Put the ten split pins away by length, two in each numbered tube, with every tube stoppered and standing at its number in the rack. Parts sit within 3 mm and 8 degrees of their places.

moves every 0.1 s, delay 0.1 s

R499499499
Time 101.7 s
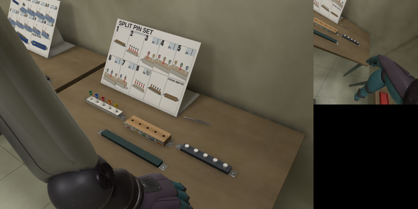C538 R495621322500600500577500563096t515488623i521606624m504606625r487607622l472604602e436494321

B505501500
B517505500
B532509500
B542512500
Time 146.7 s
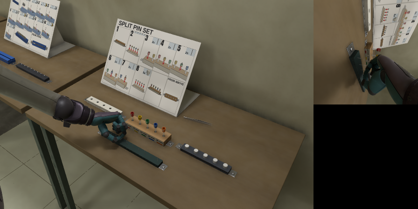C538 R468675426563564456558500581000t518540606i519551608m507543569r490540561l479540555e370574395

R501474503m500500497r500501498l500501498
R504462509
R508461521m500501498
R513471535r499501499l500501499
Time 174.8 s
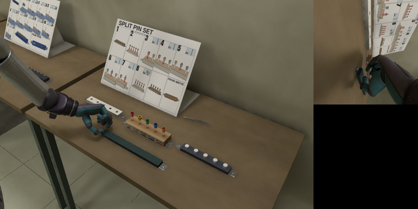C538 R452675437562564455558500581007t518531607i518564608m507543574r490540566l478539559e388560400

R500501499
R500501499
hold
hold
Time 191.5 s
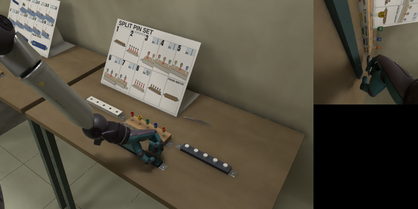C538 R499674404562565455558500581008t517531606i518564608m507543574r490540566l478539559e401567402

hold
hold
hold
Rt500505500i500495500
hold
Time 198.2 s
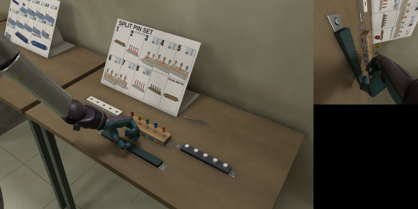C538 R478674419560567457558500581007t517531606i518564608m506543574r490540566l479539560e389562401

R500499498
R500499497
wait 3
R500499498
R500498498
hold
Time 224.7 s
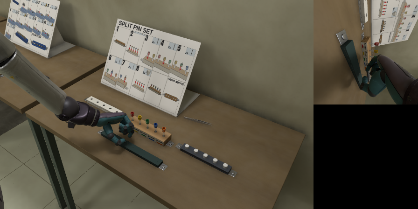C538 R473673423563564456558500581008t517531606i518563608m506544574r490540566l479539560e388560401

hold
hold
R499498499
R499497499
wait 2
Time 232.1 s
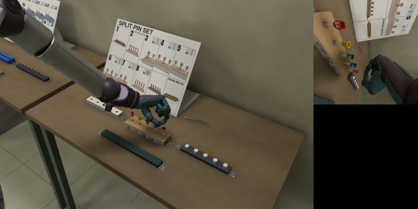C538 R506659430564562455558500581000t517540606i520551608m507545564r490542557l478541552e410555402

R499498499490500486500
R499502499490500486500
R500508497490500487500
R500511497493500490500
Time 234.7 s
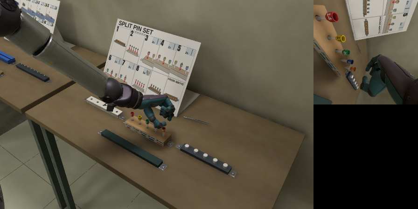C538 R509657427560570461557497582007t517531606i518563608m507543574r490540566l479539560e408554401

R514498480511501515500e549463486
R516499479512500516500e579449472
R517498480514499517500e595446457
R516497483515499518500e598452444
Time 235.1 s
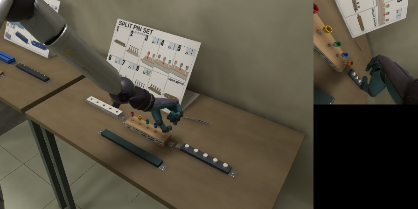C538 R513657421548582468558498581007t517531606i518563608m507543574r490540566l479539560e421545398

R514496486515499518500e593463435
R513495488516499517500e586475429
R511496489516499517500e578485426
R510496489516499517500e571495423
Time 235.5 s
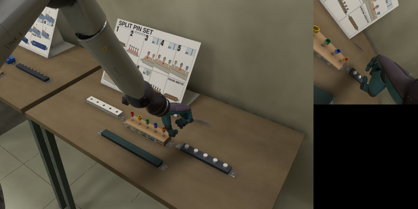C538 R517657417527595485558496581007t517531606i518563608m507543574r490540566l479539560e458530374

R509496490515499518500e565504420
R509497491515499518500e558513419
R508497493513499516500
R506497496510499510500
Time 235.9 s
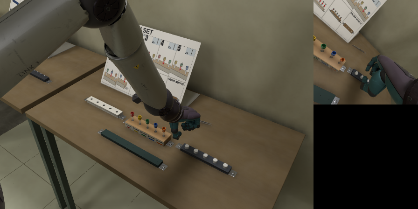C538 R519657415510599498558496581007t517531606i518563608m507543574r490540566l479539560e473530355

hold
hold
hold
hold
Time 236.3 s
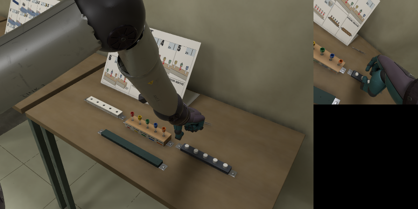C538 R520656414504600505558494581007t517531606i518563608m507543574r490540566l479539560e481534343

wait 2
Rt500499500i499501501
Rt501494507i498507509
Rt500481516i497522517
Rt501470517i498535514
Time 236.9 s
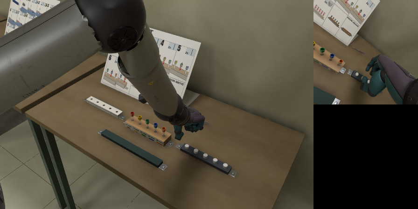C538 R520656414503600505558494581010t517529608i517566611m507543574r490540566l479539560e481534342

Rt500466509i500529506
Rt498477501
Rt497488498i501507498
hold
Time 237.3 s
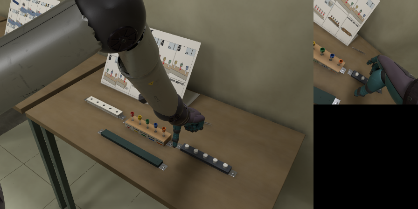C538 R520656414503600505558494581065t518493624i515602625m507543574r490540566l479539560e481534342

Ri500503499
Rt500499500
hold
hold
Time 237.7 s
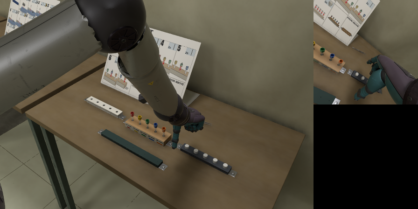C538 R520656415503600505558494581071t515488623i516605624m507543574r490540566l479539560e481534342

R506506508t500509501i500491501
R512516516t500514502i500489502
R512532516t500514501i500486501
R507543511i500487500
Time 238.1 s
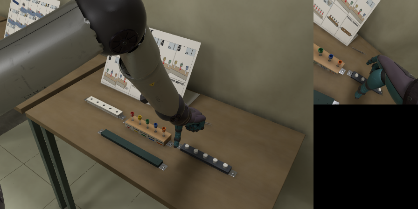C538 R522659418503600505558494581057t515497625i516596625m507543574r490540566l479539560e482540346

R502541503i500489500
R501532500t500503498i500489500
R500518499t500510500i500488500
R500508499t500512500i500488500
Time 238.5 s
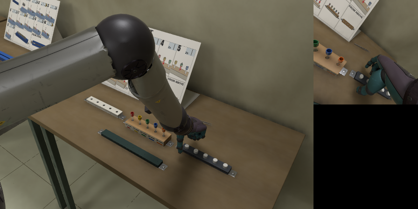C538 R523672420503600505558494581041t515506624i515580626m507543574r490540566l479539560e485551347

Rt500511500i500488500
Rt500509500i500495500
Rt500509500i500495500
Rt500510500
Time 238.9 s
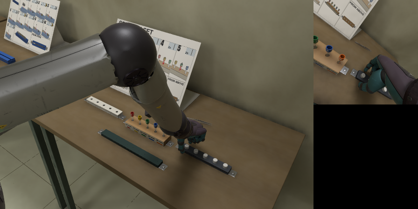C538 R523674420503600505558494581023t515518625i516568626m507543574r490540566l479539560e485551347

Rt500501499i500494499
Rt500505499i500492498m500500497r500500497l501501498
R499499500t500501500i500499500m499500500r501500500l500501500
Rt500506499i500497499m500500499r500500499l500500499
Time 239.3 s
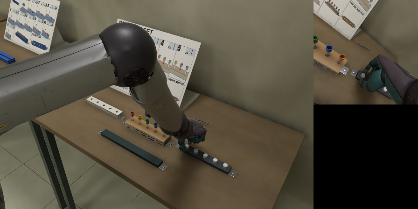C538 R523674420503600505558494581013t515525624i516562625m507543573r490540565l479539559e485551347

Rt499502501i499504501m500501502r500500502l500500501
hold
Rr500500501
hold
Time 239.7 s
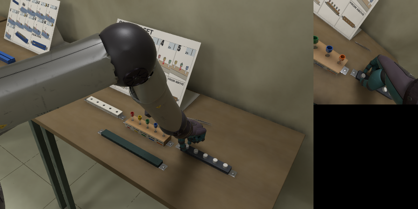C538 R523674420503600505558494581011t515528625i515565625m507544574r490540566l479539559e485551348

hold
R499500499
R499501499t501507499i501494500
hold
Rt500506500i501494500
Rt499500500i500498500
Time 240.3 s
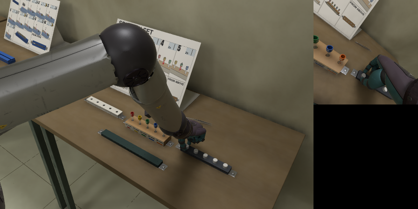C538 R523674420503600505558494581005t515533624i516561626m507544574r490540566l479539559e485552348

Rt500505498i501493498m500500499r500500499
R500500499t501511496i502488496m500500497r500500497l500500497
R499499499t501515495i502486495l501500497
R498493500t502515495m500500497r500500497
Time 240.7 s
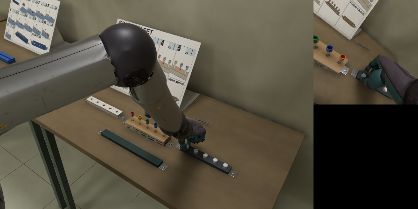C538 R523674420503600505558494581003t515533624i516559626m507544573r490540565l479539559e485552348

R495485502i502487495m500500497r500500497l501501498
R491471506t501510497i501491497m500500497l501500498
R487459510t501506498i501494498m500500497r500500497l500500498
R476455516m500500497r500500497l500500498
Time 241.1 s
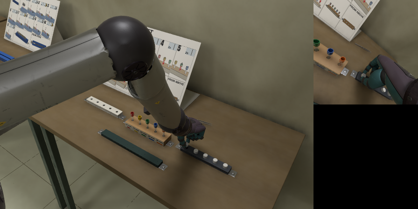C538 R522670420504600505558494581002t515534624i516559625m507544569r490540561l479540555e484548348

R466459521m500500497r500501498
R454472528m500500497l500501499
R449485532
R446495534r499502499
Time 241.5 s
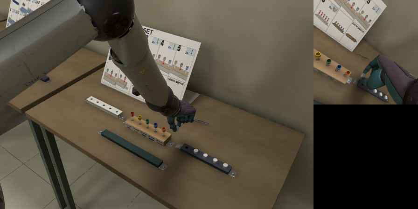C538 R510656428504600505558494581003t515533624i516559625m507544565r490541559l479540553e472532359

R446498535
R447499535
R447499536
R447500536
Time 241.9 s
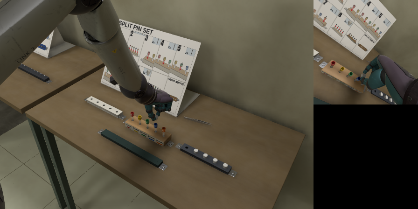C538 R494656438503600505558494581003t515533624i516559625m507544565r490542558l479541553e462530370

R449502534e452502538
R460507526e464507529
R474512516e478512520
R487511507e491511511
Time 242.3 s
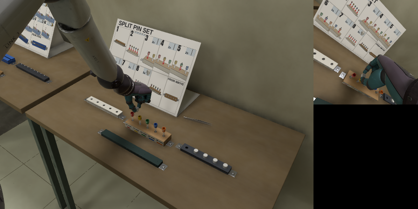C538 R477657450503600505558494581003t515533624i516559625m507544565r490542558l479541553e446530383

hold
hold
hold
hold
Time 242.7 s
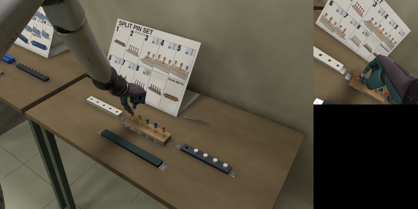C538 R474660452504600505558494581003t515533624i516559625m507544565r490542558l479541553e444532385

R500502499
R499505499
R499508499
R499508499
R500507499
